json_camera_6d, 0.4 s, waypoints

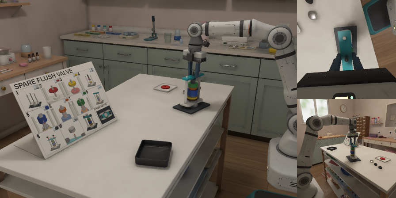R 227 -124 1507, 0 93 36, 71 25 -65, 31. Base. Camera 597, 0 -93 -35
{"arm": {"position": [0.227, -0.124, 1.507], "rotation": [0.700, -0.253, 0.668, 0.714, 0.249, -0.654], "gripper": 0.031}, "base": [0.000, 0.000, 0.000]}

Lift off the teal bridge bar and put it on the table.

{"arm": {"position": [0.227, -0.135, 1.503], "rotation": [0.700, -0.253, 0.668, 0.714, 0.249, -0.654], "gripper": 0.000}, "base": [0.000, 0.000, 0.000]}
